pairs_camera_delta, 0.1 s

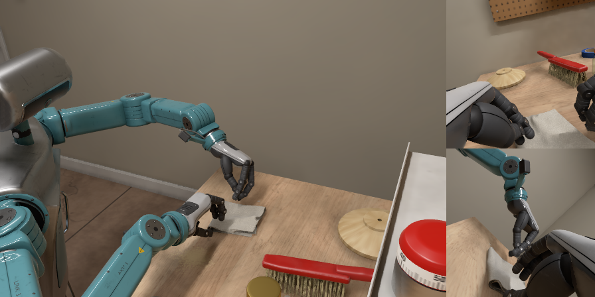R -24 167 953, 42 50 76, 43 -85 32, 25, tips 15 27 125, 21 67 125, 4 67 126. L 34 114 1030, 3 100 -6, -95 4 32, 0, tips 13 -57 119, 21 -43 122, 2 -47 124. Camera 642, -5 -88 -48

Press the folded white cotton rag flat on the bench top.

R: position x=-5 y=+0 z=+7 rotation rx=+2.8 ry=-1.1 rz=+1.7 grip=+1 thumb thumb_x=+0 thumb_y=+0 thumb_z=+0 index index_x=+0 index_y=+0 index_z=+1 middle middle_x=+0 middle_y=+0 middle_z=+0 | L: position x=+5 y=+4 z=+6 rotation rx=-0.8 ry=-0.5 rz=-0.2 thumb thumb_x=+5 thumb_y=-12 thumb_z=-6 index index_x=-2 index_y=+11 index_z=-6 middle middle_x=+3 middle_y=+6 middle_z=-4
